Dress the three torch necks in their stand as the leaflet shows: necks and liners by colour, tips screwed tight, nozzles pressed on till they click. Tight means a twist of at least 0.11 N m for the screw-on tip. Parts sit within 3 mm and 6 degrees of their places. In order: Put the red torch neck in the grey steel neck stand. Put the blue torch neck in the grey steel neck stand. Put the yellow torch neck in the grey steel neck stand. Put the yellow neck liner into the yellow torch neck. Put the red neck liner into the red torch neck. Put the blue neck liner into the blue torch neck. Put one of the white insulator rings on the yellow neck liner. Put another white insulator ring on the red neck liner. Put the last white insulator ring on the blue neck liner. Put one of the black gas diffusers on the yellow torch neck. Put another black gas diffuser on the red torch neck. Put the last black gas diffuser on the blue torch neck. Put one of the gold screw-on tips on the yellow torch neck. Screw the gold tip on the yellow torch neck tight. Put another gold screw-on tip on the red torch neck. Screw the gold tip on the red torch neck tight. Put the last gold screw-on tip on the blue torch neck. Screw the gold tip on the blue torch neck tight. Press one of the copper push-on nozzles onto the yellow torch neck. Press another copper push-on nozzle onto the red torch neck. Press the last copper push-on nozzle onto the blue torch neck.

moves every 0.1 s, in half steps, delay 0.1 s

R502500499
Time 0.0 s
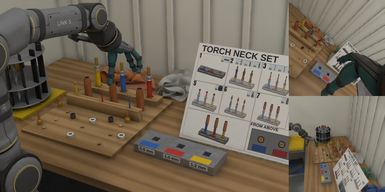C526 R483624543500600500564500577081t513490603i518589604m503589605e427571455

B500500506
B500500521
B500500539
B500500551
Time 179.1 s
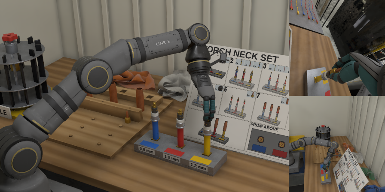C526 R538656544501600500508500400010t513528605i518552605m504550605e464618533

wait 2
R500500500498496501500t503510498i499493498m500498500
R500500500500488500500t501504499i500497499m500499500
R500500500500456500500t500499500i500501500m500501500e461438480
R500500500500420500500i500501500
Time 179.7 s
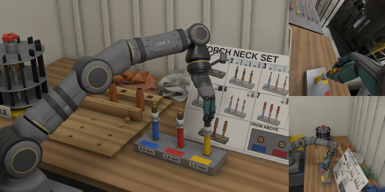C526 R538656544500600500511500401011t513528605i519552605m504550605e463616532

R498498501500384500500t500498500i500502500m500502500
R496498501500362500500t500498500i500502500m500503500
R496498501500350500500t500494500i500505500m500506500
R496498501500346500500
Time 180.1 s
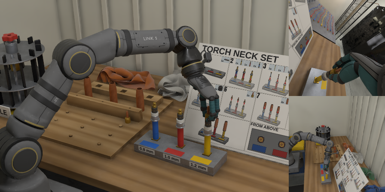C526 R538657544500600500555500417015t513525605i519554605m504552605e453603526

R496498501502348499500t500497500i499502500
R496498499502352499500
R498498499501358498500
R501496496501364498500
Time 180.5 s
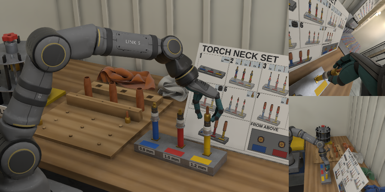C526 R537657544498600500600502491024t513521605i518558605m504557605e442592511

R505496496503366495500
R507496496503362497500
R506494498506354498500
R506494500506348498500e599556437
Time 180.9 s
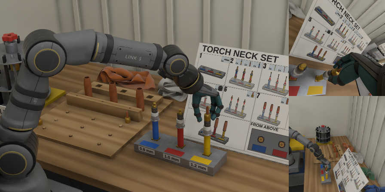C526 R537657544499600498581502558024t513521605i518557605m504557605e447593502

R504492501506344500500
R504494499506344500500
R503496495506354500500
R503500495505394503500
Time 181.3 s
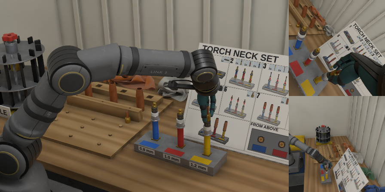C526 R538656544500600498514502599024t513521605i518557605m504557605e465606497

R500502494503438503500
hold
R499500498
hold
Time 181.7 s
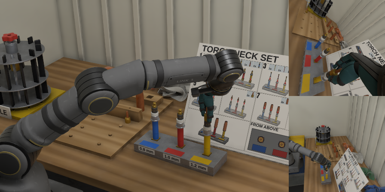C526 R538656544500600500478500598024t513521605i518557605m504557605e472614498

hold
hold
Rt500506500i500496500m500496500
Rt500507500i500495500m500495500
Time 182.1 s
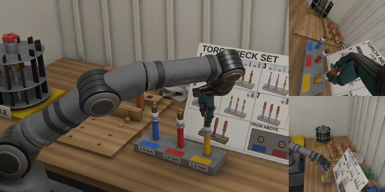C526 R538656544499600500477500597023t513521605i518557605m504557605e472614499

Rt500507500i500494500m500495500
Rt500506500i500494500m500495500
Rt500501500i500498500m500495500
Rt500501499i500500499m500495500
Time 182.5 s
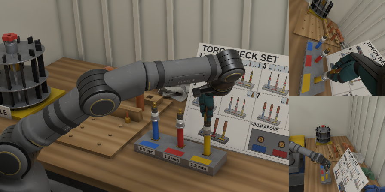C526 R538656544499600500477500597013t513526606i518552606m503550606e472614499

R500500500500506500500t500506498i500496499m500499499
R500500500500530500500t501512497i500493498
R498500501500560500500t501513497m500499499
R498500501500596500500t501511497m500497499
R499500502499624498500i499493498
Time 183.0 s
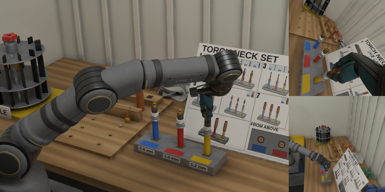C526 R538656544499600500488500599011t512528605i518551606m503551606e469611497

R498500501499642498500t502511497m500496498
R500500500499648498500t503512497i499492498
R499500498499646498500t503513496i499491497m500495498
R500500500499640498500
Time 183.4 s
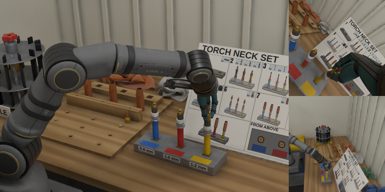C526 R538657544499600499561501579010t512528605i518551606m503551605e449594501

R501500502501636498500
R501498504501632498500
R503498503501636498500
R503498503499642496500
